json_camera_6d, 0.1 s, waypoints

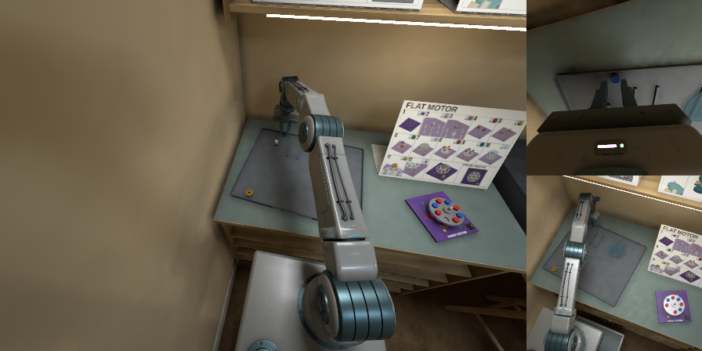R 104 -217 960, 0 60 80, 96 23 -18, 24. Base. Camera 683, 0 -60 -80
{"arm": {"position": [0.104, -0.217, 0.960], "rotation": [0.291, -0.769, 0.569, 0.957, 0.232, -0.176], "gripper": 0.024}, "base": [0.000, 0.000, 0.000]}

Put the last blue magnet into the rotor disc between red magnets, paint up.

{"arm": {"position": [0.106, -0.206, 0.971], "rotation": [0.291, -0.769, 0.569, 0.957, 0.232, -0.175], "gripper": 0.024}, "base": [0.000, 0.000, 0.000]}
